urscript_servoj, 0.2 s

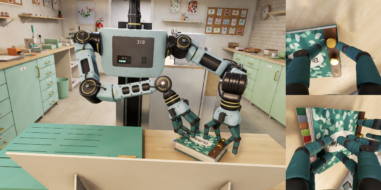R joints 44 -10 -76 87 21 -71 33, 394 248 54, 39 51 -77, 47 61 64, 7, tips 19 -9 129, 19 14 131, -19 14 131, -19 -9 129. L joints 35 62 -36 104 -111 97 70, 448 347 57, 0 0 -100, 76 65 0, 15, tips 17 12 132, 19 -19 135, -19 -56 131, -19 56 131. Torso joints 684. Base. Camera 1062 39 441, -94 2 -33, 0 100 4
servoj([0.7739, -0.1747, -1.3274, 1.5173, 0.3635, -1.2321, 0.5820]) # right
rq_move(239) # right
set_thumb([0.019, -0.009, 0.129]) # right
set_index([0.019, 0.014, 0.131]) # right
set_middle([-0.019, 0.014, 0.131]) # right
set_ring([-0.019, -0.009, 0.129]) # right
servoj([0.6080, 1.0869, -0.6250, 1.8205, -1.9407, 1.6995, 1.2210]) # left
rq_move(222) # left
set_thumb([0.017, 0.012, 0.132]) # left
set_index([0.019, -0.019, 0.135]) # left
set_middle([-0.019, -0.056, 0.131]) # left
set_ring([-0.019, 0.056, 0.131]) # left
set_torso([0.684])
set_base([0.000, 0.000, 0.0000])

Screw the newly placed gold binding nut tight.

servoj([0.7725, -0.1767, -1.3313, 1.5039, 0.3587, -1.2233, 0.5817]) # right
rq_move(227) # right
set_thumb([0.019, -0.015, 0.131]) # right
set_ring([-0.019, -0.014, 0.130]) # right
servoj([0.6145, 1.0913, -0.6385, 1.8254, -1.9393, 1.6947, 1.1036]) # left
rq_move(255) # left
set_thumb([0.013, 0.010, 0.131]) # left
set_index([0.019, -0.011, 0.133]) # left
